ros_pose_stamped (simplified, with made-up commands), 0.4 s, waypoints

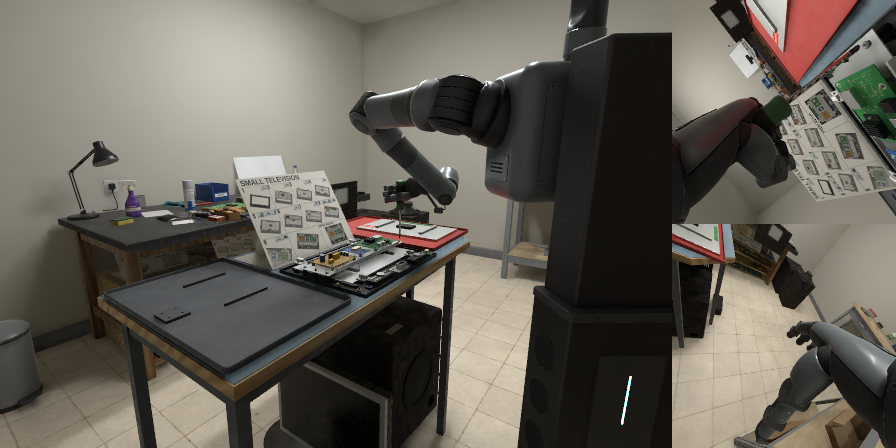R 470 -514 184, 0 0 -100, 98 21 0, 96, tips 17 -26 116, 31 121 114, 6 122 115, -20 122 111. L 532 322 184, -22 96 -16, -97 -19 17, 0, tips 23 -35 94, 25 -43 67, 6 -39 65, -13 -35 59. Base. Camera -684 453 370, 98 2 -22, 1 -100 -1
right_pose: {position: {x: 0.4700, y: -0.5139, z: 0.1844}, orientation: {x: 0.628, y: 0.778, z: 0.001, w: 0.000}}
right_gripper: {position: 0.0960}
right_thumb: {thumb_x: 0.0165, thumb_y: -0.0264, thumb_z: 0.1159}
right_index: {index_x: 0.0307, index_y: 0.1208, index_z: 0.1138}
right_middle: {middle_x: 0.0056, middle_y: 0.1223, middle_z: 0.1150}
right_ring: {ring_x: -0.0195, ring_y: 0.1219, ring_z: 0.1113}
left_pose: {position: {x: 0.5318, y: 0.3220, z: 0.1838}, orientation: {x: -0.552, y: 0.524, z: 0.540, w: 0.360}}
left_gripper: {position: 0.0000}
left_thumb: {thumb_x: 0.0227, thumb_y: -0.0354, thumb_z: 0.0937}
left_index: {index_x: 0.0248, index_y: -0.0432, index_z: 0.0670}
left_middle: {middle_x: 0.0056, middle_y: -0.0388, middle_z: 0.0655}
left_ring: {ring_x: -0.0128, ring_y: -0.0355, ring_z: 0.0591}
base: {forward: 0.0000, left: 0.0000, turn_left: 0.000}

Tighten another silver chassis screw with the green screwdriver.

right_pose: {position: {x: 0.4694, y: -0.5144, z: 0.1829}, orientation: {x: 0.628, y: 0.778, z: 0.001, w: 0.000}}
right_thumb: {thumb_x: 0.0163, thumb_y: -0.0298, thumb_z: 0.1141}
right_index: {index_x: 0.0303, index_y: 0.1205, index_z: 0.1144}
right_middle: {middle_x: 0.0056, middle_y: 0.1223, middle_z: 0.1151}
right_ring: {ring_x: -0.0200, ring_y: 0.1217, ring_z: 0.1113}
left_pose: {position: {x: 0.5107, y: 0.3174, z: 0.1846}, orientation: {x: -0.626, y: 0.435, z: 0.588, w: 0.271}}
left_thumb: {thumb_x: 0.0227, thumb_y: -0.0361, thumb_z: 0.0937}
left_index: {index_x: 0.0248, index_y: -0.0451, index_z: 0.0639}
left_middle: {middle_x: 0.0056, middle_y: -0.0399, middle_z: 0.0590}
left_ring: {ring_x: -0.0128, ring_y: -0.0380, ring_z: 0.0562}
base: {forward: 0.0000, left: 0.0001, turn_left: 0.000}
